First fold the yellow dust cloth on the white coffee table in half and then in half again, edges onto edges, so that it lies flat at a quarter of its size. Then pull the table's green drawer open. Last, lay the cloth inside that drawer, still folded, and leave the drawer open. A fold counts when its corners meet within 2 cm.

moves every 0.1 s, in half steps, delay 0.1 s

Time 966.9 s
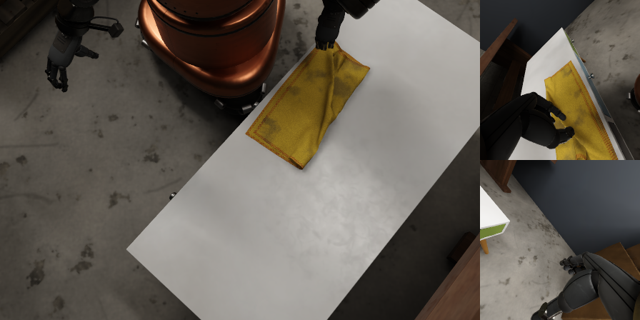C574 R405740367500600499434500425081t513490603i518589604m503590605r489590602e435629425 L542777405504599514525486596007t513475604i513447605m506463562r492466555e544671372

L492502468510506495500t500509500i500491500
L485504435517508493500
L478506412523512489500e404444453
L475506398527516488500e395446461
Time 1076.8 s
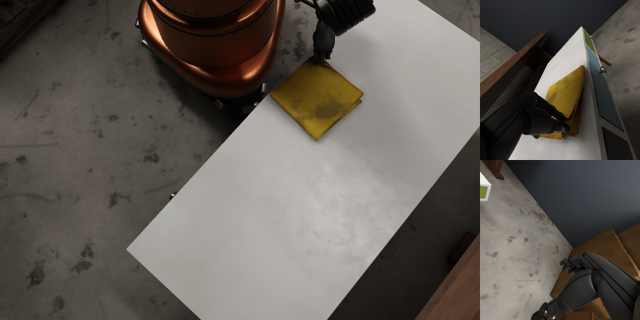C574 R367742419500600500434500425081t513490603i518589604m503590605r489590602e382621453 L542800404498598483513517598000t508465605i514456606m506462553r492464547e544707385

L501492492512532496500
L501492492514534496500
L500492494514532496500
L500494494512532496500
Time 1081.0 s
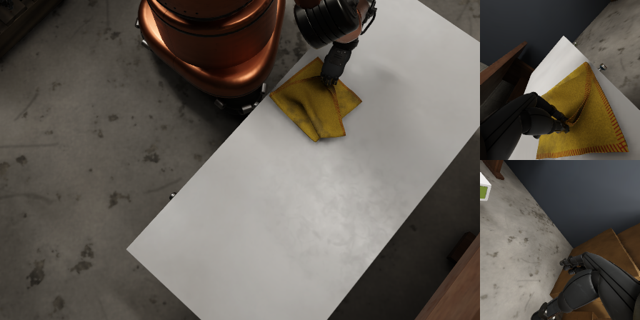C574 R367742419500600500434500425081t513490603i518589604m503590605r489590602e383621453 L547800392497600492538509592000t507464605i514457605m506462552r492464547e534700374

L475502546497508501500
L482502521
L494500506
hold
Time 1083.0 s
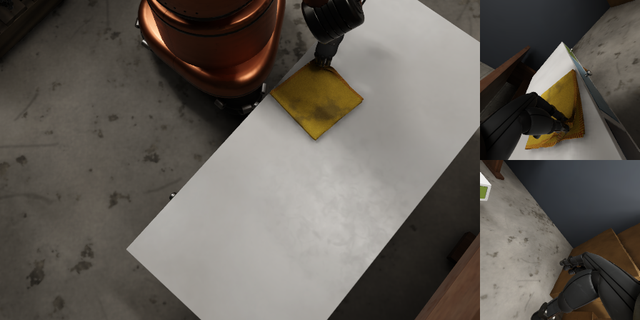C574 R367742419500600500434500425081t513490603i518589604m503590605r489590602e382621453 L544801402495599488537513592000t507464605i514457605m506462552r492464547e539706380

L502500507t506491496i501508496m500500503r500501503
L502500511t506507499i499493499m500503506r500501504
L502498518t505512500i498487500m500501505r500503506
L503498527t506513499i498486500m500500505r500501506
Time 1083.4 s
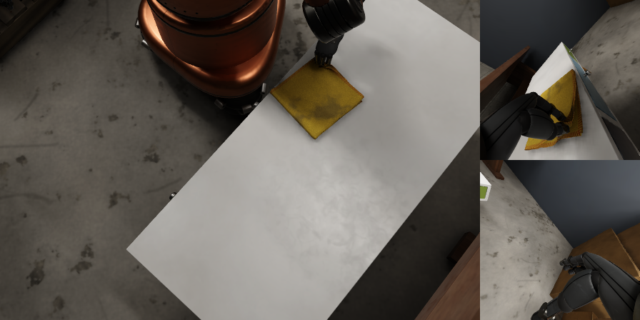C574 R367742419500600500434500425081t513490603i518589604m503590605r489590602e382621453 L544801404495599488537513592000t509467604i514454605m506464557r492465550e539707381

L504498531t502509500m500500502
L505492534t500503500i499498500m500500502
L505480534501500498500m500500502e519496511
L501470522508508494500e514472490
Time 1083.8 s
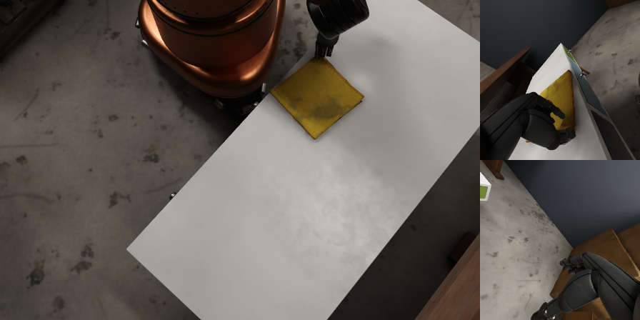C574 R367742419500600500434500425081t513490603i518589604m503590605r489590602e382621453 L545799411495599488537513592012t513478604i512443605m506464560r492466555e542709384

L498462506516516491500i500501500m500500502
L494458494521520488500
L490460486524524487500
L485464478524524485500
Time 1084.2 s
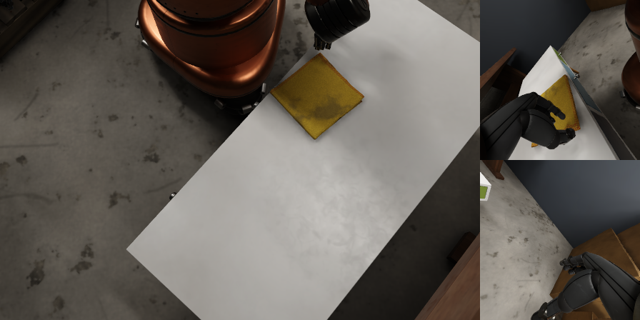C574 R367742419500600500434500425081t513490603i518589604m503590605r489590602e383621453 L544791412502600501549498587011t512477605i512444605m506464562r492466556e540701378

L482466472524522485500
L481470470522520486500
L483476475517518489500
L490486486510510495500
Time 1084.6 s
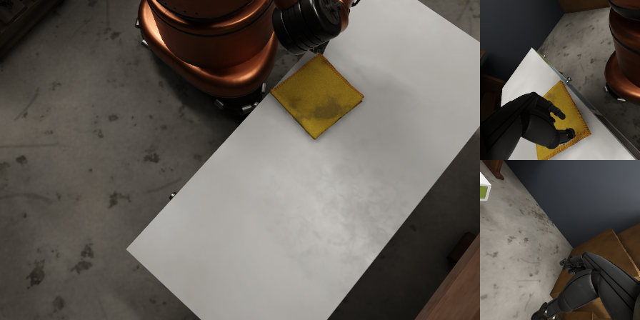C574 R367742419500600500434500425081t513490603i518589604m503590605r489590602e383621453 L541784406514598516561479576011t512477605i512444605m506464562r492466556e524690365

hold
L500500500500500500500
hold
hold
Lt500503500i500495501m499500503
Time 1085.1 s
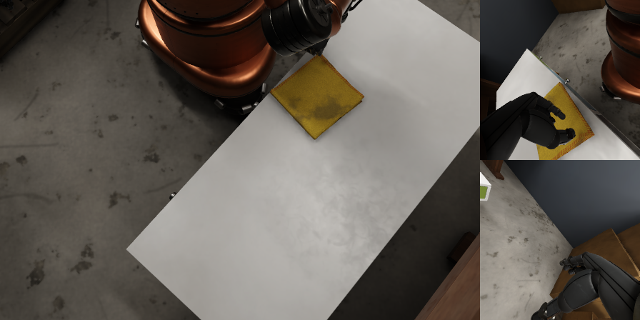C574 R367742419500600500434500425081t513490603i518589604m503590605r489590602e383621453 L540783405516597518563476574011t512477605i512444605m506464562r492466556e519687363

Lt500513502i500484502m499498517
Lt500525501i504474501m498481535
Lt500528498i505474498m500453537
Lt500521497i505483497m501455523
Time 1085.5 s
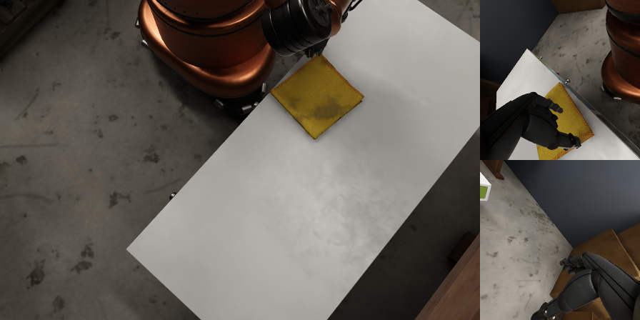C574 R367742419500600500434500425081t513490603i518589604m503590605r489590602e383621453 L540783406516597518563476574055t512500606i515419606m503445599r492466556e520687363

Li505492498m502466507
Li503497499m501485500
hold
L497498497t500491501i500505501m500506499
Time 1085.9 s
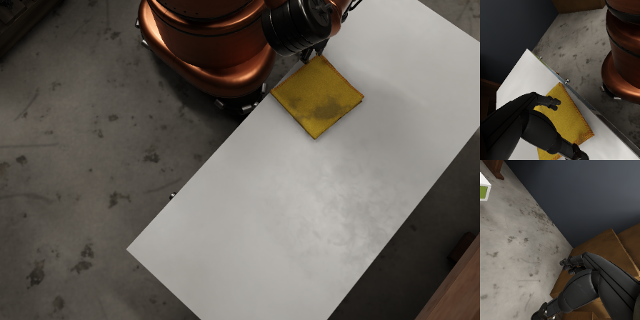C574 R367742419500600500434500425081t513490603i518589604m503590605r489590602e383621453 L540783406516597518563476574081t512510603i520411604m505412606r492466556e520687363

L477498481498502499500t500483502i500512501m500512500
L452498462494502498500t500485501i500511500m500512500
L434496447491500497500t500488500m500512500e436472482
L426496440489500496500t500497500i500507499m500505500e426468482
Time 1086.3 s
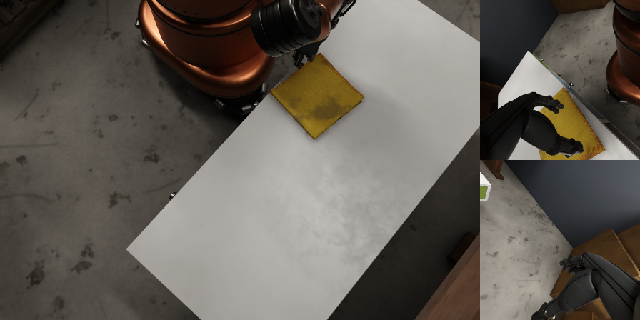C574 R367742419500600500434500425081t513490603i518589604m503590605r489590602e383621453 L533783400517597515563477574058t512495605i520424606m505423605r492466556e515684361

L421496436489502496500t500496500i500504500m500505500e422462485
L422496434489502496500i500505500m500504500e425460490
L421496436489502496500t500495500i500501500m500502500e429460496
L421494436489500496500t501483498i500507500m500508499r500500498e430458501
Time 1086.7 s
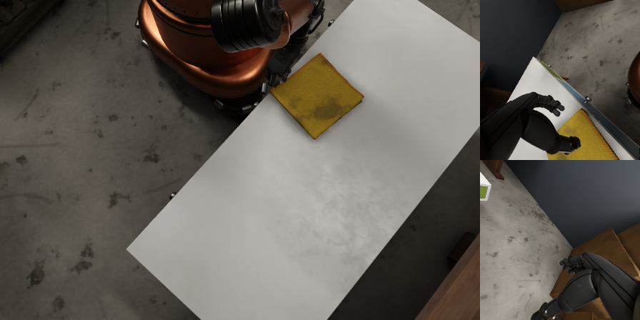C574 R367742419500600500434500425081t513490603i518589604m503590605r489590602e383621453 L514782383521598506564482575047t512490605i520430605m505431605r492466556e494675358

L419494435489500496500t500495500i500503500m500503500r500500499e426460506
L421496436489502496500t500505500i501500500m500499500r500500501e431464509
L419496435489502496500i500498500r500500501e434462513
L421496436491502497500t500506500e436470518
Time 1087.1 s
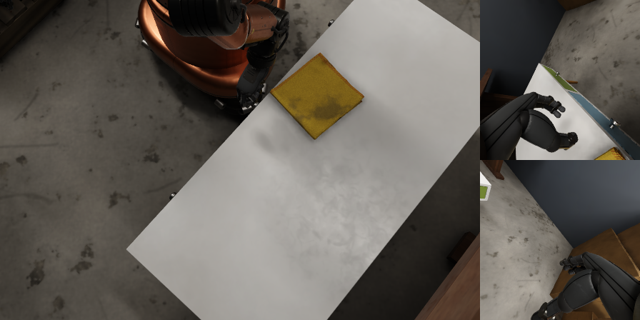C574 R367742419500600500434500425081t513490603i518589604m503590605r489590602e383621453 L496781369524597498564486576043t513488605i520432605m505432605r492466555e479666360

L418498437489502496500
L417502441489500496500
L414508444489500496500
L416508445489502496500
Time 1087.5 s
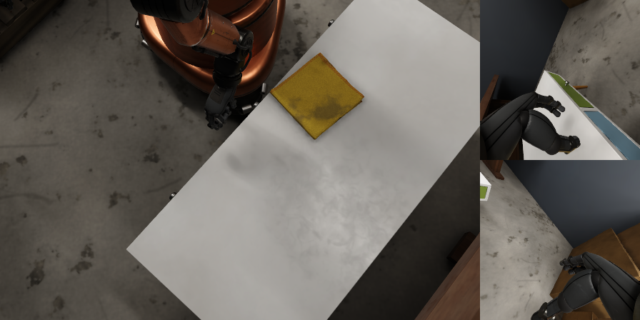C574 R367742419500600500434500425081t513490603i518589604m503590605r489590602e382621453 L478782355527596490564490576046t512490605i520432605m505431605r492466555e465662365

L414508444489502496500
L412510448489502496500
L412512448489502496500
L415512447489502496500
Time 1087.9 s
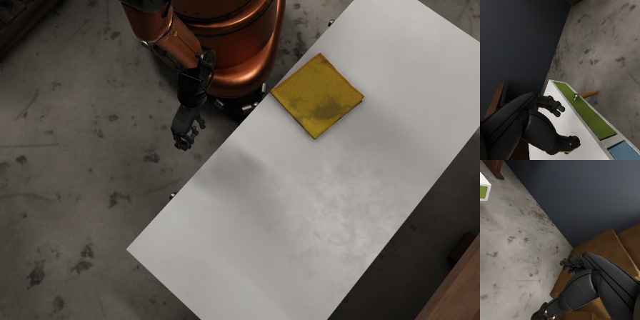C574 R367742419500600500434500425081t513490603i518589604m503590605r489590602e382621453 L461784344530594483565494576046t512490605i520432605m505431605r492466555e456663370

L415510447488502498500
L415512447488502498500
L428528447491500497500
L442550448491500497500
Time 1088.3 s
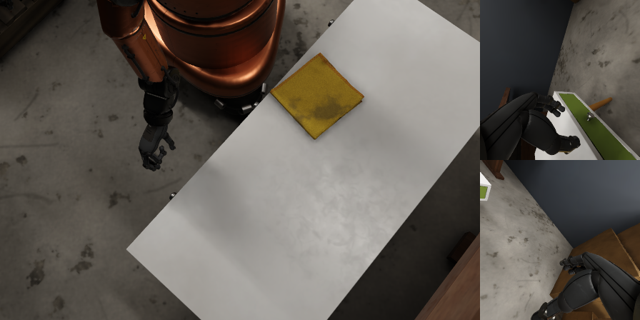C574 R367742419500600500434500425081t513490603i518589604m503590605r489590602e382621453 L441788330532591474565499576046t512490605i520432605m505431605r492466555e444671378

L477570458
L508582471
L521578478
L518562485
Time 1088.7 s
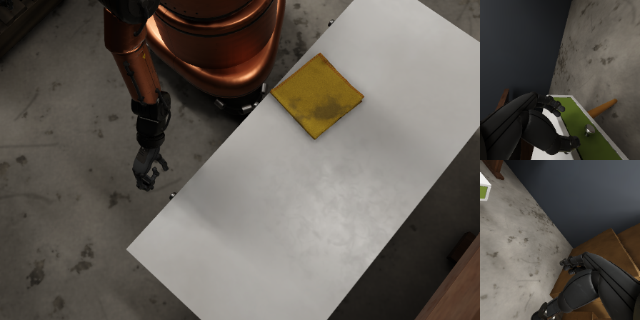C574 R367742419500600500434500425081t513490603i518589604m503590605r489590602e382621453 L439803323533590472565500576046t512490605i520432605m505431605r492466555e445686380

L511532493
L505510498
hold
hold
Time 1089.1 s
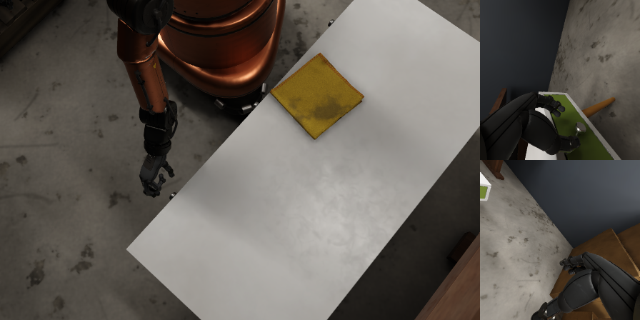C574 R367742419500600500434500425081t513490603i518589604m503590605r489590602e382621453 L441809322533590472565500576046t512490605i520432605m505431605r492466555e449696380

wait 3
L502498501
hold
L500498500
hold
hold
L508518490
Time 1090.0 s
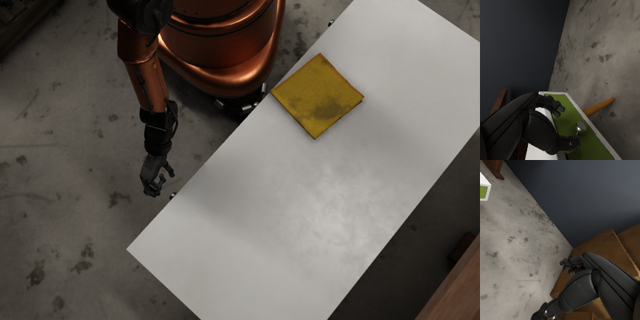C574 R367742419500600500434500425081t513490603i518589604m503590605r489590602e382621453 L441809322533590472565500576046t512490605i520432605m505431605r492466555e449695380

L517538483
L522548480
L519546481500502500500
L514538484
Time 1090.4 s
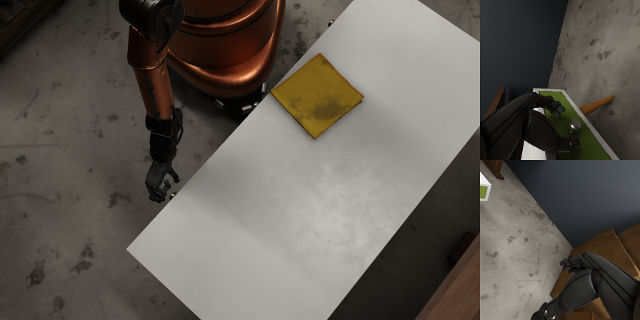C574 R367742419500600500434500425081t513490603i518589604m503590605r489590602e382621453 L445817318533590472565500576046t512490605i520432605m505431605r492466555e456707381

L510526489
L506514494
hold
hold
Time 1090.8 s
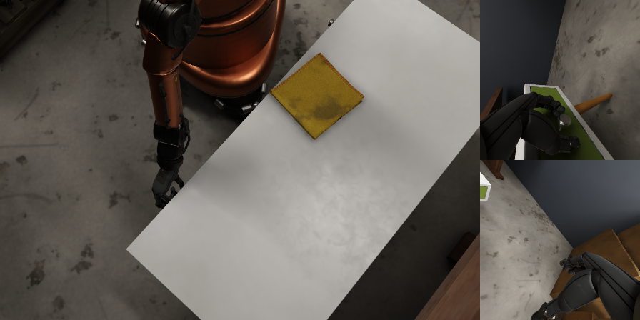C574 R367742419500600500434500425081t513490603i518589604m503590605r489590602e382621453 L447822316533590472566500575046t512490605i520432605m505431605r492466555e460713382

hold
Lt500494500i500505500m500505500
hold
Li500505500m500505500
Lt500495500i500505500m500505500
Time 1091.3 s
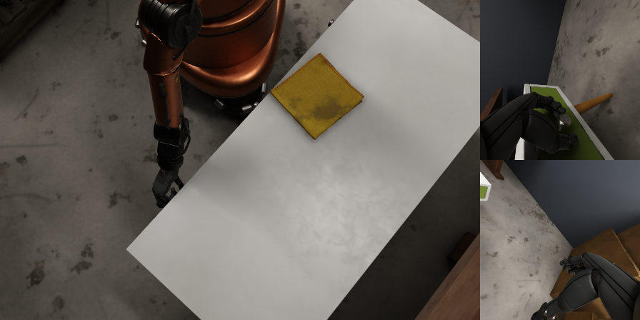C574 R367742419500600500434500425081t513490603i518589604m503590605r489590602e382621453 L446822316533590471566500575037t513485605i520436605m505435605r492466555e460713382

Lt500496500i500505500m500505500
Lt500496500i500506500m500505500
Lt500495500i500505500m500505500
Lt500495500i500506500m500505500
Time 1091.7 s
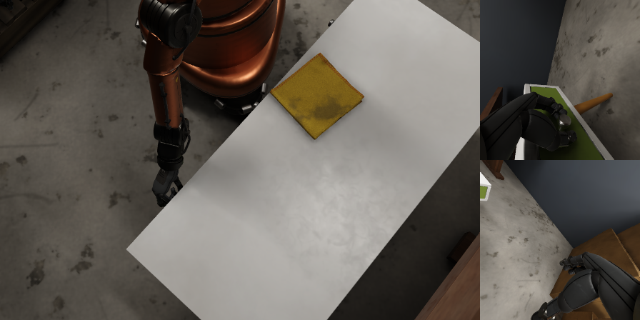C574 R367742419500600500434500425081t513490603i518589604m503590605r489590602e382621453 L446822316533590471566500575025t513480605i520443606m505442605r492466555e460713382

Lt500495500i500501500m500505500
Lt500495499m500505500
Lt500495500m500505500
Lt500496500m500499500
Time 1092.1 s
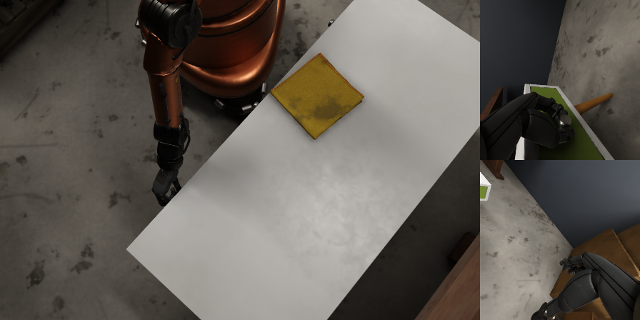C574 R367742419500600500434500425081t513490603i518589604m503590605r489590602e382621453 L446822316533590471566500575018t513475604i520443606m505446606r492466555e460713382

Lt500495498i500506498m500504498
Lt502480492i499514496m500512495r500500498
Lt504468483i497520493m499519491
Lt505465479i497521491m499520489r500500497
Lt506465479i497521491
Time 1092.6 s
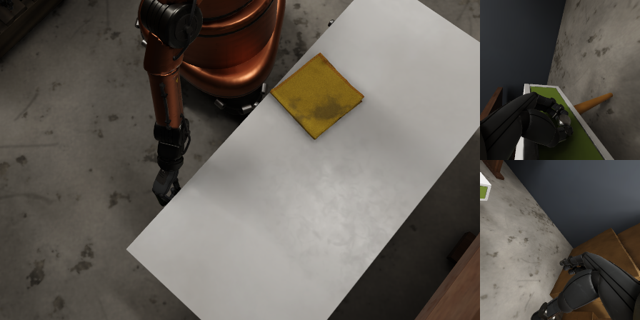C574 R367742419501600500434500425081t513490603i518589604m503590605r489590602e382621453 L447823316533590471566500575010t509470603i520446605m504449605r492466553e461713382

Lt509467481r500500498
Lt511469482i495518493m501519490r500500498
Li494518492m501520489r500500498
hold
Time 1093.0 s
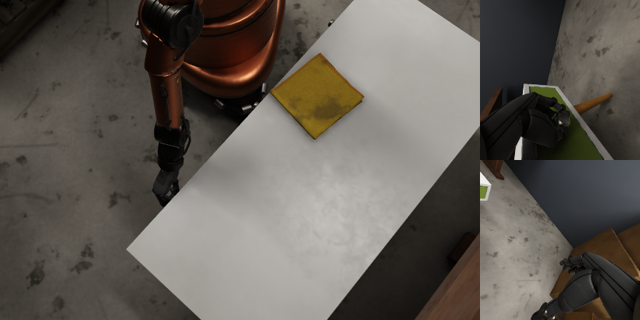C574 R367742419501600500434500425081t513490603i518589604m503590605r489590602e382621453 L447823316533590471566500575005t507466602i523449605m504449604r491466551e461714382

L495494507t512472483i494519491r500499498
L487494512
L477494524501498503500t514472483i497521491r500499498
L467494533
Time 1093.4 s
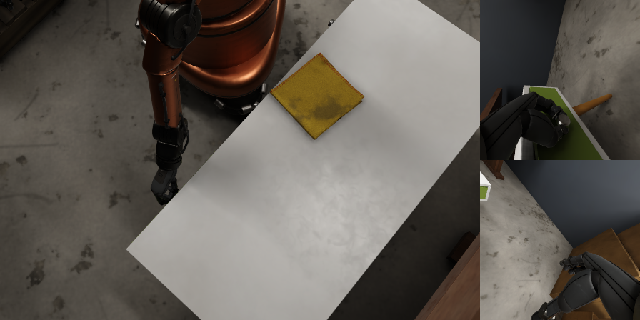C574 R367742419500600500434500425081t513490603i518589604m503590605r489590602e382621453 L445823317532590471566500575006t506466602i516445605m505450604r491465549e460714383

L457494542503498503500
L448494550t513471482m499518490r500499499
L442496556504498506500
L439496559504498506500
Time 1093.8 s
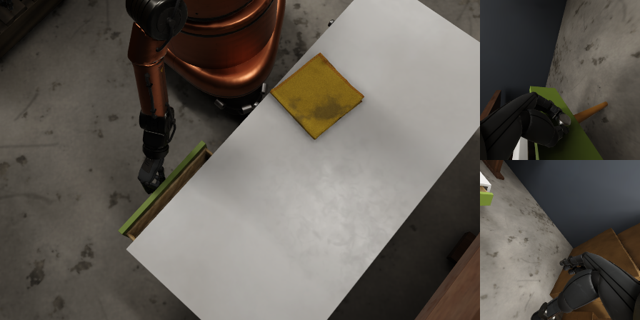C574 R367742419501600500434500425081t513490603i518589604m503590605r489590602e382621453 L435823325531591473566500575006t508467602i514446605m505450604r491464547e453711386

L438496561504498506500
L436496560506498506500
L436496560506498506500e471488522
L436496562506498508500t515470482i503523490e476488521
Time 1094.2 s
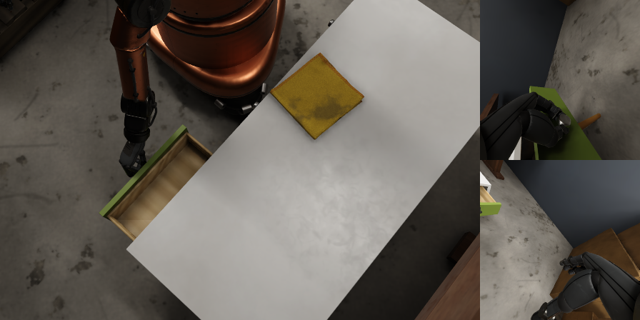C574 R367742419501600500434500425081t513490603i518589604m503590605r489590602e382621453 L421823337528593475567500575006t507467602i514446605m505450604r491464547e445710393

L438496561506498508500
L438496561508496507500
L441496558508496507500
L448496552506498508500t510469481i504521491m500517491e492498512
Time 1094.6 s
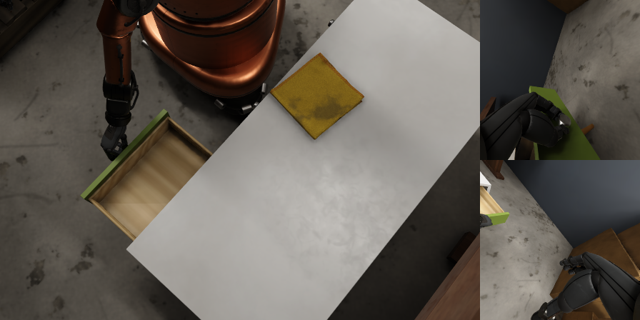C574 R367742419501600500434500425081t513490603i518589604m503590605r489590602e382621453 L408823349526594477567500575007t507467602i513446605m504450604r491464547e440710399

L457496542506498508500e501498498
L469496534e503498492
L479496522504496506500e503498492
L491496514
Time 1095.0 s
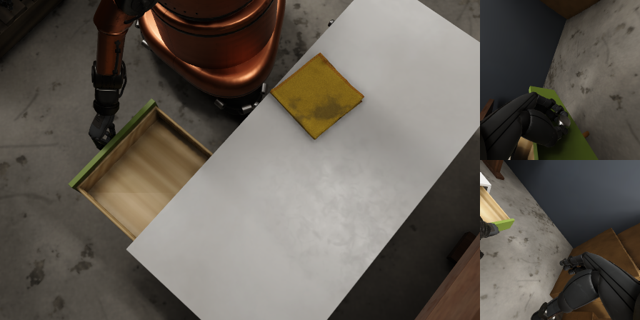C574 R367742419501600500434500425081t513490603i518589604m503590605r489590602e382621453 L400823356524595478567500575006t505467602i519447605m502450605r491464547e440711401

hold
L497498508t514470482m502518489
hold
hold
hold
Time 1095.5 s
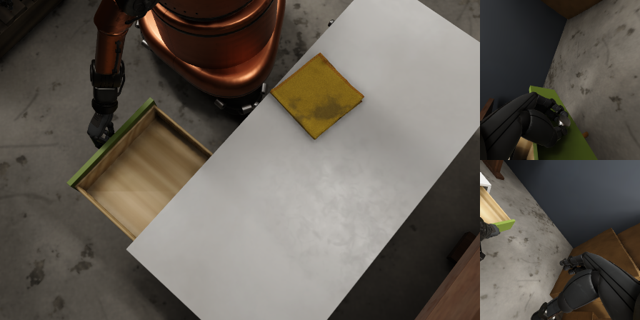C574 R367742419501600500434500425081t513490603i518589604m503590605r489590602e383621453 L400823356524595479566500575006t504467602i519446605m503450605r491464547e440711400

Lt508483493i499511496m501510495
Lt500501500i499500500m500501500
Lt500502500i500498500m500498500
Lt501504500i500496500m499497500
Lt504513501i500491499m500491499r500500502
Lt508520502i500485499m501485499r500503504
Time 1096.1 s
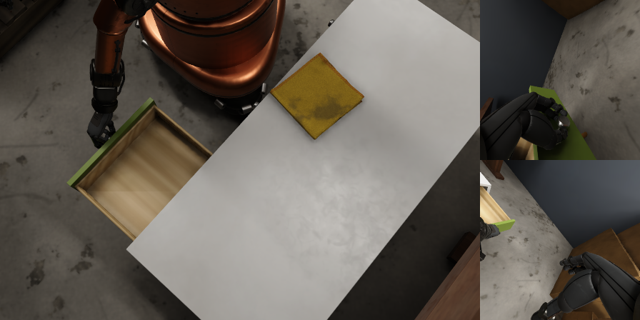C574 R367742419500600500434500425081t513490603i518589604m503590605r489590602e383621453 L400822357523595480566500575015t503471602i519442606m502445605r491464547e440711400

L500498500502500501500t508516502i501491500m501485499r500502504
Lt505508501i501499500m502495500r501503506
Lt503501501m502501501r501502506
Lr501500506
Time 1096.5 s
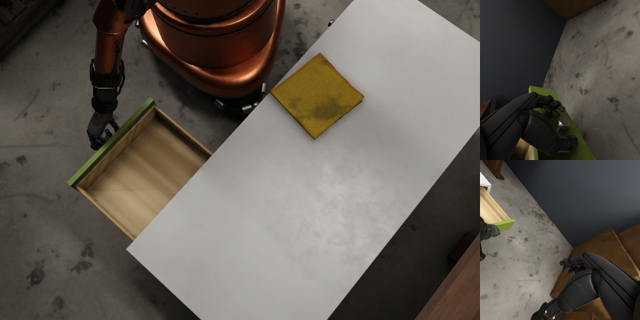C574 R367742419501600500434500425081t513490603i518589604m503590605r489590602e383621453 L399822357523595481566500575043t511488604i520433605m504432605r492467553e440710400

Lm501502500r500499505
Lr500498504
hold
Lr500498501
Lr499498500
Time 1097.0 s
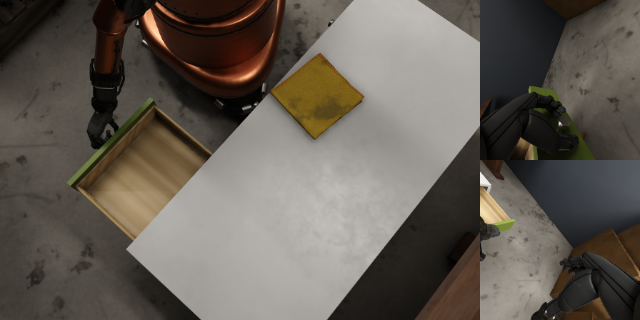C574 R367742419501600500434500425081t513490603i518589604m503590605r489590602e383621453 L399822357523595481566500575040t512487605i520434605m505434605r492467559e440710400

L498484499t500512500i500488500m500488500
L495458502t500520500i500483501m500480501
L499430504m500483500
L513412507501498503500i500491500r500501497
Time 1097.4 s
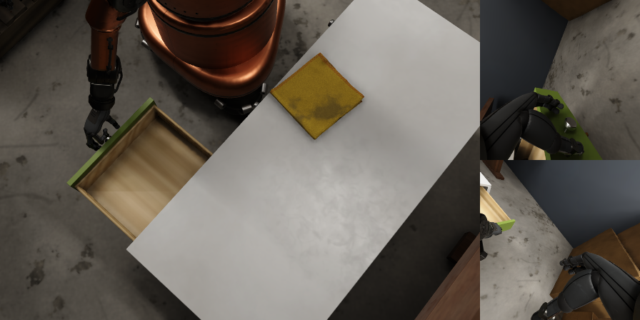C574 R367742419500600500434500425081t513490603i518589604m503590605r489590602e383621453 L399816358522595480566500575069t512502605i520420606m506420606r491465559e437705398

L532406505503496503500
L555410500505494504500
L572418496504492506500e526404444
L584428498504490506500e540418442
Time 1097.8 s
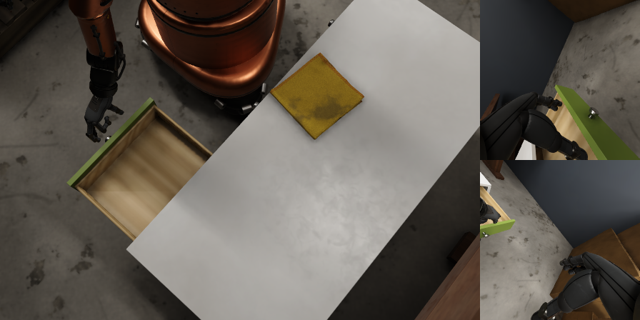C574 R367742419501600500434500425081t513490603i518589604m503590605r489590602e382621453 L407796358520597483563501577079t512507604i520416606m506415605r491466556e434680390

L594446504504490506500
L603470509504492506500
L608486513504492506500
L610494513504492506500
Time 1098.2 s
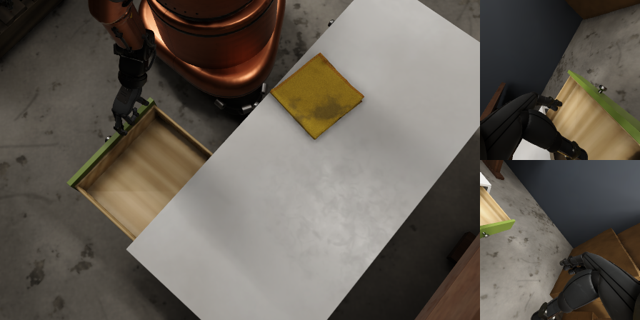C574 R367742419501600500434500425081t513490603i518589604m503590605r489590602e383621453 L431786360515598488557502582079t512507604i520416606m506415605r491466556e447666376

L609496515504492506500
L609498515504492506500
L609498515504492506500
L608498517504492506500
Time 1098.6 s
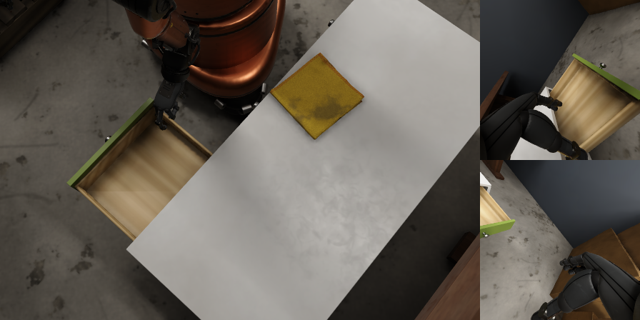C574 R367742419501600500434500425081t513490603i518589604m503590605r489590602e383621453 L452785363511599491553502585079t512507604i520416606m506415605r491466556e457666369

L608496517504494506500
L609496515504494506500
L611498516504492506500
L608498517504492506500
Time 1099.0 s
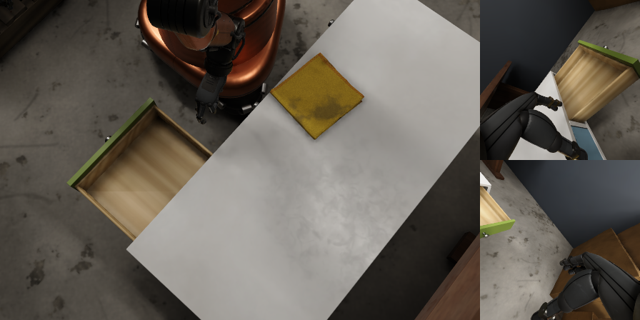C574 R367742419501600500434500425081t513490603i518589604m503590605r489590602e383621453 L476785367507600495548501588079t512507604i520416606m506415605r491466556e473670362

L608498517504492506500
L608498517504492506500
L610500518504494506500
L607506521502494505500
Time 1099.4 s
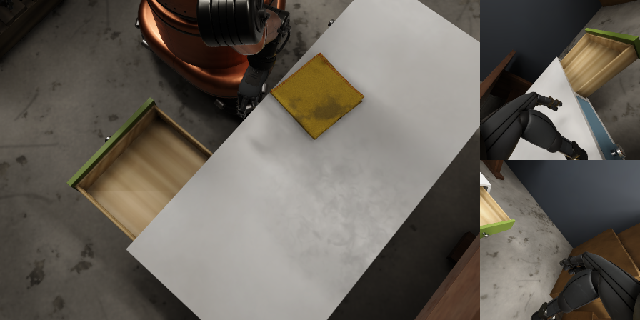C574 R367742419501600500434500425081t513490603i518589604m503590605r489590602e383621453 L500784371503600499542500591079t512507604i520416606m506415605r491466556e492674358

L605516527502496505500
L601526532501498503500
L596532534
L592532533
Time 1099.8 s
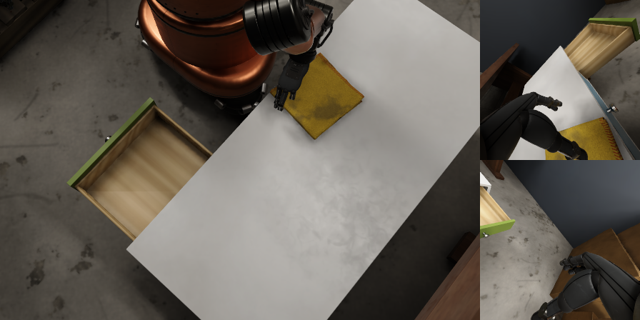C574 R367742419501600500434500425081t513490603i518589604m503590605r489590602e383621453 L525790378500600500540500592079t512507604i520416606m506415605r491466556e515684361

L579528528
L563524525
L543516517
hold
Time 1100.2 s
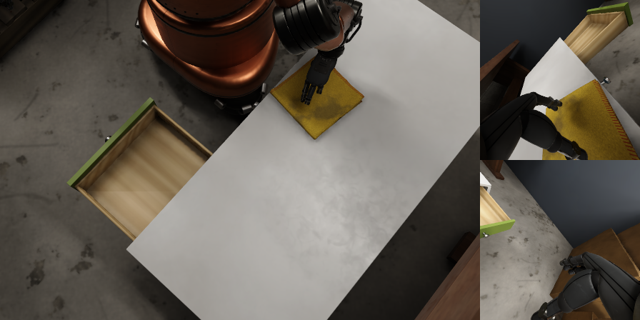C574 R367742419500600500434500425081t513490603i518589604m503590605r489590602e383621453 L539795383500600500540500592079t512507604i520416606m506415605r491466556e524690365

L504500501
hold
hold
L500514500
L498528499498500499500e497528509
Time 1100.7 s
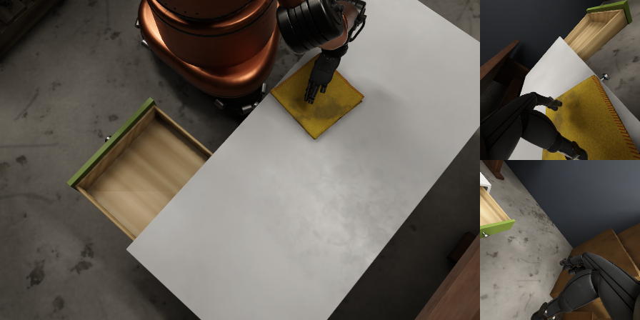C574 R367742419500600500434500425081t513490603i518589604m503590605r489590602e383621453 L540795383500600500540500592079t512507604i520416606m506415605r491466556e526691366

L500534500497500501500
L500530500497500501500
L500524500
L500518500
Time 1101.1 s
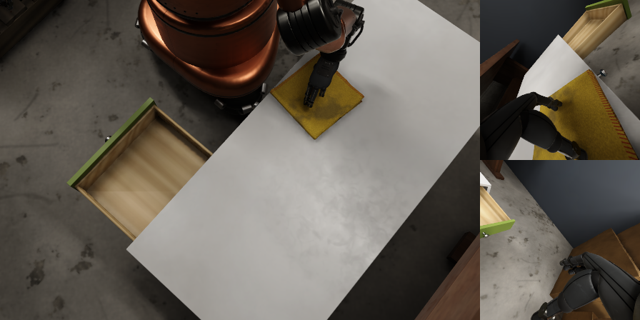C574 R367742419500600500434500425081t513490603i518589604m503590605r489590602e382621453 L540802383499600498540502592079t512507604i520416606m506415605r491466556e526697369

hold
hold
Li500498499
Lm500499500
L500506500i500497498
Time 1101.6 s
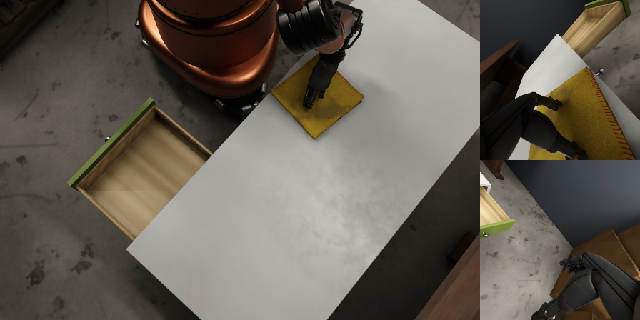C574 R367742419501600500434500425081t513490603i518589604m503590605r489590602e382621453 L540804383500600498540502592079t512507604i520417606m505415605r491466556e526698369

L492506493500498500500i500496498
L483504483500496500500i500496497
L471504468499494502500
L463504459499492502500t502498501i500496497
